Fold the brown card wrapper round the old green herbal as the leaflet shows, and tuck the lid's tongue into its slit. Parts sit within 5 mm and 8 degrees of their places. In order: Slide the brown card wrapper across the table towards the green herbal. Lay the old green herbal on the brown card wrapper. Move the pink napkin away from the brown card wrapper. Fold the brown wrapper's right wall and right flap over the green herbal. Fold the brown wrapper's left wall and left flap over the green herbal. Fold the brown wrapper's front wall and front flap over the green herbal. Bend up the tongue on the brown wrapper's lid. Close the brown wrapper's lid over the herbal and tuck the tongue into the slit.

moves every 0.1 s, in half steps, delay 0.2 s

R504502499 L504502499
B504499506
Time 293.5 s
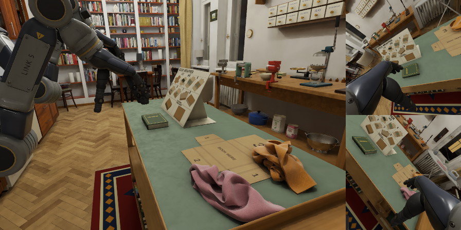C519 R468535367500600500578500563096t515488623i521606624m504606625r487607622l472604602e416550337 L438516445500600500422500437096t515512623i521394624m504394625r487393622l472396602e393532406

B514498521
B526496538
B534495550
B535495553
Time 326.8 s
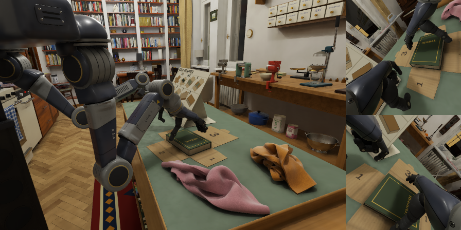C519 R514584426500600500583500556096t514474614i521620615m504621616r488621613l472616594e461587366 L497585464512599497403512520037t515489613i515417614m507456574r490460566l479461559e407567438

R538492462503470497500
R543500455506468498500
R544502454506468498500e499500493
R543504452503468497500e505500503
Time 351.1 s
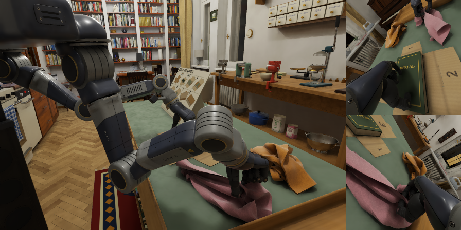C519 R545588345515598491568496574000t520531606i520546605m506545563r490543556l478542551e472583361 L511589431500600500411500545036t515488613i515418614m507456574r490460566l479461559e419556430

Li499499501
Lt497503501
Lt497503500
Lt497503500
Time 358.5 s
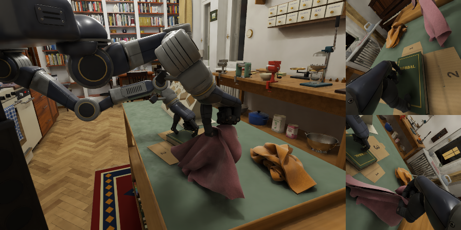C519 R532556359514599489575497566000t520531606i520546605m506545563r490543556l478542551e509497418 L512589431501600499411501545040t514491612i515417614m507456574r490460566l479461559e418556430

R527566476500486500500e533504450 Lt501502500
R532578473500486500500e536528447
R530580474500490500500e532540454
R526578478e525544462
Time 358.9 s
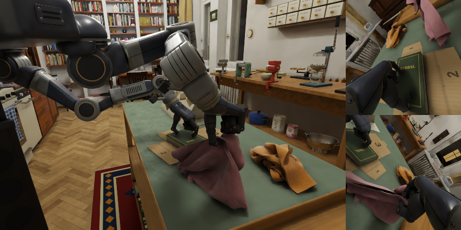C519 R534564356514598490572496570000t520531606i520546605m506545563r490543556l478542551e513497412 L512589431501600499411502545040t514491612i515417615m507456574r490460566l479461559e418556430

R521574482500498500500e521540466 Li500503501
R517570483e514550477
R515566487e511550482
R513562491e507540483 Le493506498
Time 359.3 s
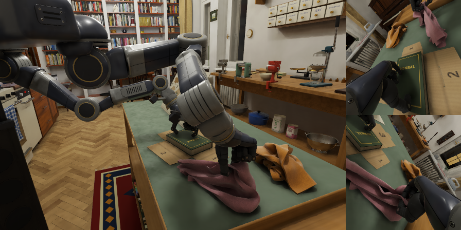C519 R540580351515599491568496573000t520531606i520546605m506545563r490543556l478542551e519507404 L512589431501600499411502545041t515492612i515417614m507456574r490460566l479461559e418556430

R510554494i501494496e505526485 Li500503500
R505534496t498501498i500502499m500500502r500499502l500499501 Lt501499501
R502512499t498504499i499508501m500499507r500499504l501498505 Lt501498501
R498500504t498495501i497521503r500498508l501497506 Lt501497501
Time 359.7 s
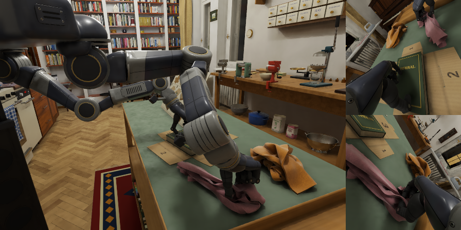C519 R542593348515599492568496573000t520531606i520546605m506545563r490543556l478542551e521516400 L512589431502600499411502545041t515493612i515417615m507456574r490460566l479461559e418557430

R498492507t499500502i498514503r500499505l501498507
R501480504t499492502i497516501m500500502
R501468504t499488501i498515500m500500505r500500502l500500502 L501516502t500499501
R502446511t497483507i497522510l500500501e493462517 L500502503e493508498
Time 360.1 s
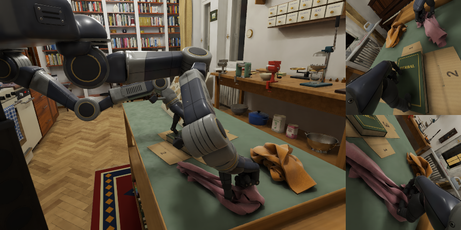C519 R541593349515598491568496573009t517529606i518562608m506544569r490541562l479539557e521516401 L511589432501600500411501545038t515490612i515418614m507456574r490460566l479461559e418556430

R503434521498498501500t499495504i499508509r500500502e488448523 L497486505i500501501
R506446537503488503500t499495500i499503499m500500501r500500502 L496476517499494498500
R509466553507478505500t499493504i500505504 L492474531499490496500i500498500
R515488566508472506500t498490508r500499501 L484488543499486496500
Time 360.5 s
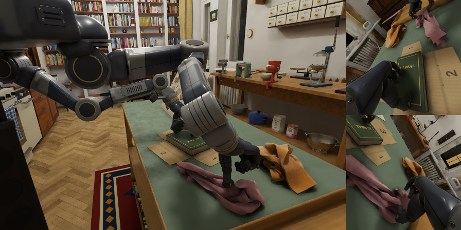C519 R541581351515598491568497574032t515516612i515582616m506544574r490541564l479539559e519509405 L511587432499600500411500545037t515490613i515420615m507456574r490460566l479461559e418556431

R520500575509468508500t500493506i500505505e485492526 L482496553498484494500
R518506579509466508500t500498502e484492527 L482500555498484494500
R518506579509464508500t501502498i500498498e484492527 L482500553498484494500
R520504578509464508500t500506497i500496500m500500499 L479500552498484494500
